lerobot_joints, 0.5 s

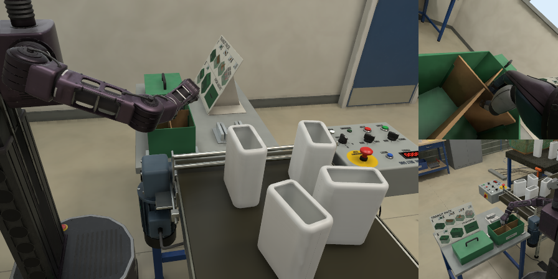R joints 66 15 -81 73 105 -56 -57, 474 107 13, -5 15 -99, -20 97 16, 2, tips 14 31 104, 18 47 106, 4 45 105, -11 41 101, -23 42 91. Torso joints 665. Base. Camera 325 -1007 621, 22 81 -54, 97 -24 3
{"j1.pos": 65.8, "j2.pos": 14.8, "j3.pos": -80.9, "j4.pos": 72.8, "j5.pos": 105.0, "j6.pos": -56.3, "j7.pos": -57.3, "grip.pos": 2, "thumb_x.pos": 14.1, "thumb_y.pos": 31.4, "thumb_z.pos": 103.7, "index_x.pos": 18.5, "index_y.pos": 47.3, "index_z.pos": 106.3, "middle_x.pos": 3.8, "middle_y.pos": 44.7, "middle_z.pos": 105.4, "ring_x.pos": -11.0, "ring_y.pos": 41.2, "ring_z.pos": 101.0, "little_x.pos": -22.6, "little_y.pos": 41.8, "little_z.pos": 90.7, "t1.pos": 665.4, "forward.pos": 0.0, "left.pos": 0.0, "turn_left.pos": 0.0}

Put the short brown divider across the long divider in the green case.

{"j1.pos": 65.8, "j2.pos": 14.8, "j3.pos": -80.9, "j4.pos": 72.9, "j5.pos": 105.0, "j6.pos": -56.3, "j7.pos": -57.3, "grip.pos": 52, "thumb_x.pos": 12.3, "thumb_y.pos": 12.3, "thumb_z.pos": 104.8, "index_x.pos": 17.6, "index_y.pos": 67.5, "index_z.pos": 105.2, "middle_x.pos": 3.8, "middle_y.pos": 66.0, "middle_z.pos": 105.5, "ring_x.pos": -10.5, "ring_y.pos": 65.1, "ring_z.pos": 102.1, "little_x.pos": -23.7, "little_y.pos": 66.7, "little_z.pos": 91.7, "t1.pos": 665.3, "forward.pos": -0.2, "left.pos": -0.1, "turn_left.pos": 0.0}
